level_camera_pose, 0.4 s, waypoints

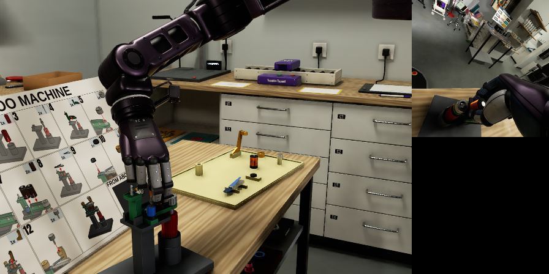R -74 266 633, 4 100 3, 37 2 -93, 13, tips 15 24 105, 20 50 105, 5 49 103, -9 36 48, -18 35 43. Base. Camera 402, 0 27 96, 100 0 0
R482567408504600503537502407013t500500500i500500500m500500500r500500500l500500500 B500500500

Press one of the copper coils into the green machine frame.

R482566408502600503537502407000t500507498i500498499m500496498
